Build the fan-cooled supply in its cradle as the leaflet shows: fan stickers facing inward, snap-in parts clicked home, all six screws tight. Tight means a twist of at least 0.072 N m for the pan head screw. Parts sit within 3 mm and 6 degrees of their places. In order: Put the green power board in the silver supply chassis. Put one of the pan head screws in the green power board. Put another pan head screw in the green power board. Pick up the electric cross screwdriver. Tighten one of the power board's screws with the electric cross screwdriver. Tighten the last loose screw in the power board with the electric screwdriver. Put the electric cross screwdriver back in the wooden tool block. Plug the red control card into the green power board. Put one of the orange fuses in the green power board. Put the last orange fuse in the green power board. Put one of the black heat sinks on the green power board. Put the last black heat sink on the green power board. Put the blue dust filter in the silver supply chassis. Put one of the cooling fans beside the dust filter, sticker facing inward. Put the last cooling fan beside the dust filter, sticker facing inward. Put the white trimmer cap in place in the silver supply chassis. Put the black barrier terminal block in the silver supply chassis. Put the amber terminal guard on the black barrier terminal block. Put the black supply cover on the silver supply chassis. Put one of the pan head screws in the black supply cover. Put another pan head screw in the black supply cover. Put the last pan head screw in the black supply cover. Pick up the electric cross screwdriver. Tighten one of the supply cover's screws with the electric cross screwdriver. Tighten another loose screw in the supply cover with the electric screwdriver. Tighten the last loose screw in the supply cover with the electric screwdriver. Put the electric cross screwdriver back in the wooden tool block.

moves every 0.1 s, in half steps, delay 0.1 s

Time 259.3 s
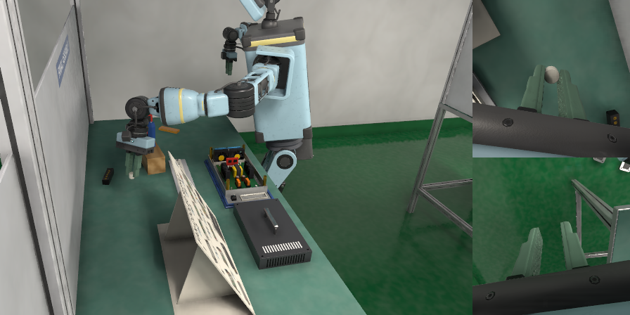C529 R499664803500600500538500408024e573607827 L431671526491597476406499533017e515609540

L604510524502476498500
L604510526502476498500e589508488
L604508526502476500500
L604508526502476500500
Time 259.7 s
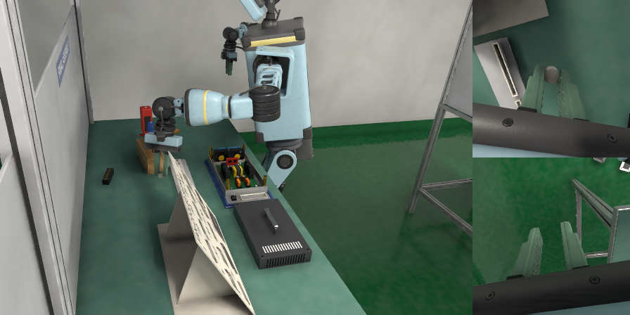C529 R499664803500600500538500408024e573607827 L453673532495597476401500516017e534610538

L606508524502476498500
L604508524502476498500
L604508524500476498500e587502514
L604508526500476498500e588504520
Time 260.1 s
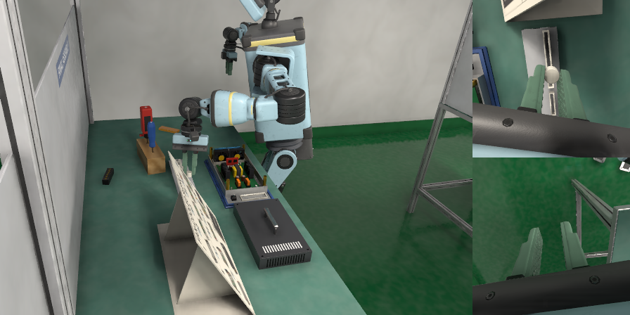C529 R499664803500600500538500408024e573607827 L476674537500597476400500499017e553610540

L604510526500476500500e593500528
L604512524500476498500e587494533
L600518523500476498500e582494535
L579544519498482498500e558498528
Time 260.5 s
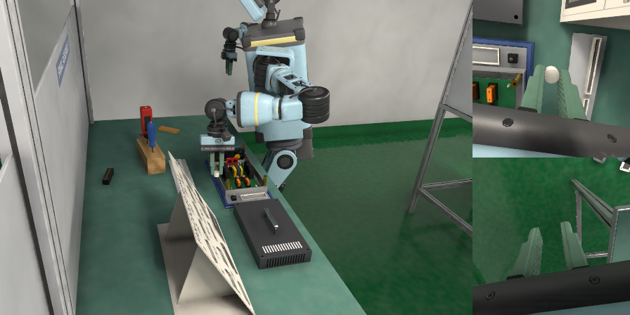C529 R499664803500600500538500408024e573607827 L495676542504597475401500483017e568610545

L554570513498488500500e533504518
L531574508500492500500e509508507
L512560502e496510499
L502534502
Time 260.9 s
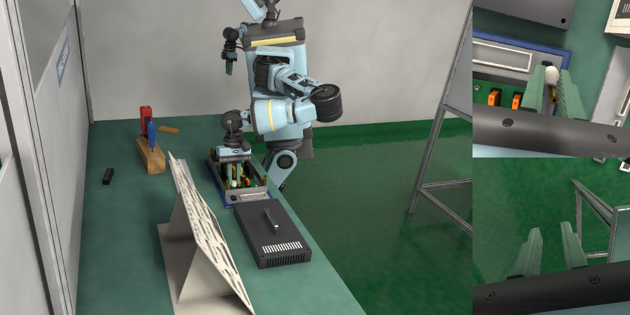C529 R499664803500600500538500408024e573607827 L509690545507597475404500472017e576611548

hold
L500500500
hold
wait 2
L500500498
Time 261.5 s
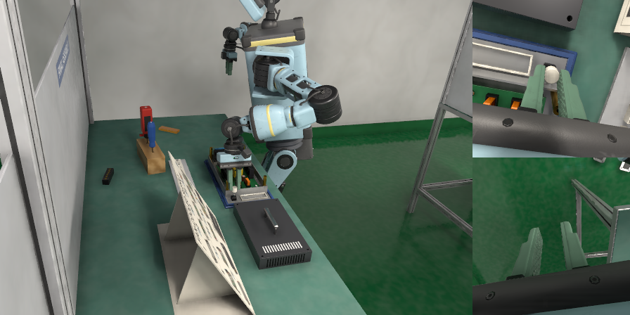C529 R499664803500600500538500408024e573607827 L509692545507597475404500472017e576611548

hold
hold
hold
L499510504
L499520508
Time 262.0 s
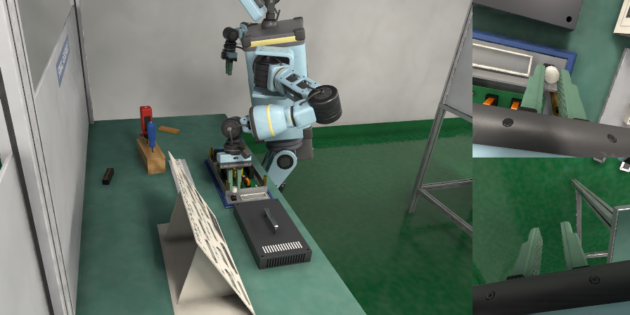C529 R499664803500600500538500408024e573607827 L509693545507597475404500472017e575611548

L499516506
hold
hold
hold
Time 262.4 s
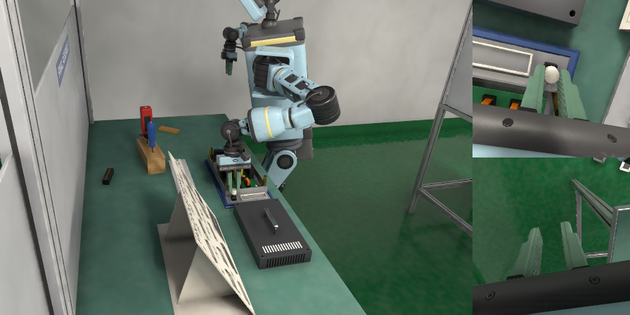C529 R499664803500600500538500408024e573607827 L508695546507597475404500472017e574611547

hold
L500502500
L500506500
L500510500
L500510500
L500510500
